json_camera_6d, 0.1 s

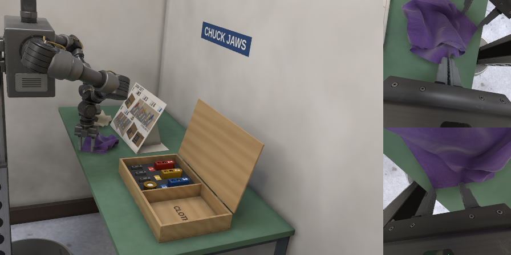R -530 105 1977, -12 93 35, 99 12 1, 50. L -539 1 2106, 13 98 -13, -90 6 -43, 2. Base. Camera 880, 12 -93 -35
{"right": {"position": [-0.530, 0.105, 1.977], "rotation": [0.032, -0.350, 0.936, 0.993, 0.119, 0.011], "gripper": 0.050}, "left": {"position": [-0.539, 0.001, 2.106], "rotation": [0.414, -0.177, -0.893, -0.901, 0.061, -0.430], "gripper": 0.002}, "base": [0.000, 0.000, 0.000]}

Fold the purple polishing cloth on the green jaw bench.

{"right": {"position": [-0.531, 0.105, 1.978], "rotation": [0.031, -0.351, 0.936, 0.993, 0.118, 0.012], "gripper": 0.050}, "left": {"position": [-0.539, 0.001, 2.106], "rotation": [0.414, -0.178, -0.893, -0.901, 0.061, -0.430], "gripper": 0.004}, "base": [0.000, 0.000, 0.001]}
